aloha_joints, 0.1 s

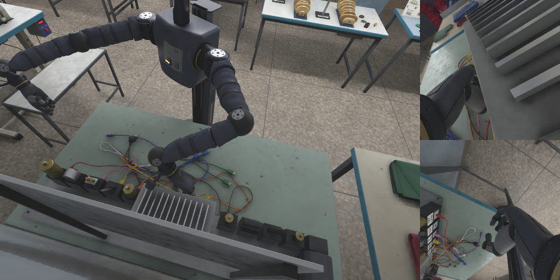R joints 85 29 -80 28 -67 98 -103, 656 -243 154, -24 91 -34, 9 -33 -94, 10, tips 18 29 107, 18 65 108, 6 43 74, -10 41 66, -22 40 59. L joints 93 57 -112 94 -116 99 -23, 520 450 50, 19 8 -98, 41 -91 0, 0, tips 18 -39 103, 19 -56 104, 7 -43 70, -10 -40 63, -21 -39 56. Torso joints 662. Base. Camera 684 677 862, -46 -34 -82, -65 76 5
[1.616, 0.990, -1.952, 1.634, -2.020, 1.725, -0.395, 0.00, 0.018, -0.039, 0.103, 0.019, -0.056, 0.104, 0.007, -0.043, 0.070, -0.010, -0.040, 0.063, -0.021, -0.039, 0.056, 1.489, 0.500, -1.394, 0.493, -1.163, 1.715, -1.797, 0.11, 0.018, 0.029, 0.107, 0.018, 0.065, 0.108, 0.006, 0.043, 0.074, -0.010, 0.041, 0.066, -0.022, 0.040, 0.059, 0.662, 0.000, 0.000, 0.000]

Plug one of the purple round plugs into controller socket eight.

[1.637, 1.013, -1.945, 1.687, -2.013, 1.759, -0.382, 0.00, 0.018, -0.038, 0.105, 0.019, -0.057, 0.106, 0.007, -0.043, 0.068, -0.010, -0.040, 0.061, -0.020, -0.040, 0.054, 1.489, 0.501, -1.394, 0.496, -1.163, 1.714, -1.796, 0.11, 0.017, 0.028, 0.106, 0.018, 0.066, 0.108, 0.006, 0.044, 0.074, -0.010, 0.041, 0.066, -0.022, 0.040, 0.059, 0.662, 0.000, 0.000, 0.000]
